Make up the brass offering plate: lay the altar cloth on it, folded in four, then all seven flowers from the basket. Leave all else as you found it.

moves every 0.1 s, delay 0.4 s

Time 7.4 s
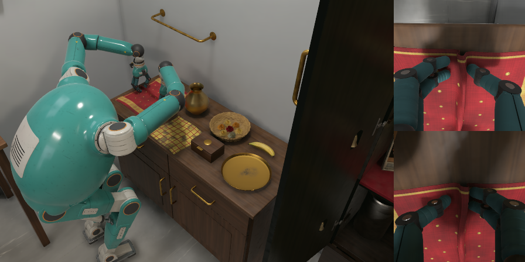C543 R463803628500600500427500432025t500479645i512522646m488520646e478740555 L422803669501600500573500568023t500519645i512479646m488479646e350728663

Rt500505500i500496500m500495500 Lt500496500i500503500m500504500
Rt500505500i500496500m500495500 Lt500496501i500503501m500504501
Rt500505500i500496500m500495500 Lt500496501i500503501m500504501
Rt500504500m500495500 Lt500496500i500504500m500504500
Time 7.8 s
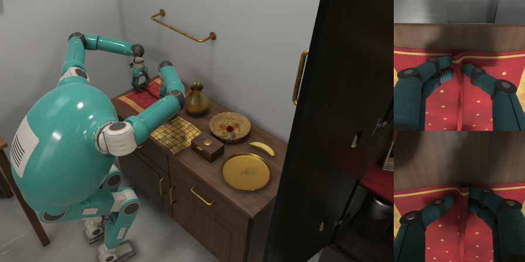C543 R463803628500600500427500432016t500484645i512518646m488516646e478740555 L422803669501600500573500568013t500513645i512483646m488484646e350728663

Rt500504500i500497500m500495500 Lt500495500i500505500m500506500
Rt500504500i500497500m500496500 Lt500495500i500505500m500506500
Rt500504501i500497501m500496501 Lt500495500i500504500m500505500
Rt500504500i500497501m500495500 Lt500499500i500505500m500506500
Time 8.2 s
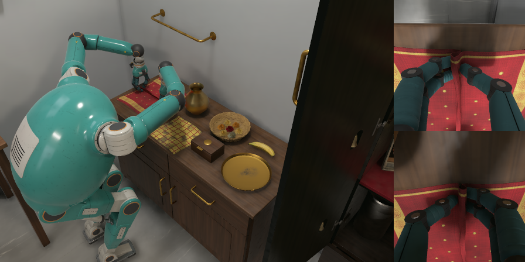C543 R463803628500600500427500432005t500490645i512513646m488510646e478740555 L422803669500600500573500568005t500508646i512486647m488488647e350728663

Rt500499500i500496501 Li500506500m500507499
Ri500495500m500499499 Lm500502499
Ri500494499 Li500507499
Ri500494500 Li500507499
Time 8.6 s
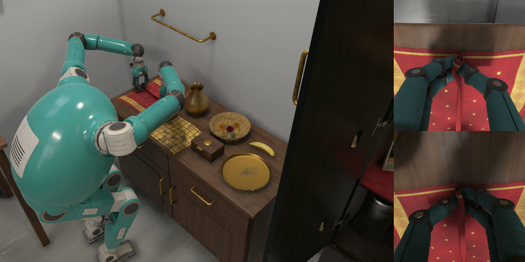C543 R463803628500600500427500432000t500493646i512511647m488507647e478740555 L422803669501600500573500568000t500505646i512490647m488491648e350728663

Ri500495500 Lt500495498i500505498m500505498
Rt500502499i500499499m500499499 Lt500489495i500508496m500510496
Rt500508496i500495497m500494497 Lt500483491i500513494m500514494
Rt500514493i500491495m500489495 Lt500482490i500514493m500514493
Rt500516492i500488494m500487494
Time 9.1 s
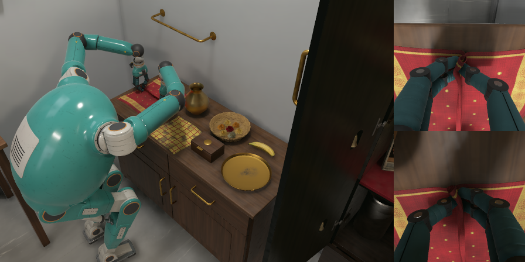C543 R463803628500600500427500432000t500491646i512505647m488506647e478740555 L422802669500600500573500568000t500507646i512494648m488492647e350728663

Ri500488495m500488495
Lt500483491m500514494
hold
hold
hold
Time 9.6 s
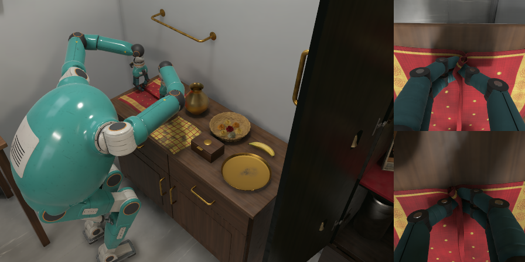C543 R463803628500600500427500432000t500493645i512505646m488505646e478740555 L422803669500600500573500568000t500505646i512494647m488494647e350728663

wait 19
R501500500500500500500 L499500500500500500500
R501497500 L499497500
R501493500501500499500 L499492501501500499500
R500489499 L500488501
R500487499501500498500 L500487500502500499500
R501486500501500498500 L500486500502500498500
R502484501502500498500 L501484501
R501483501502500498500e503487499 L501483501501500498500
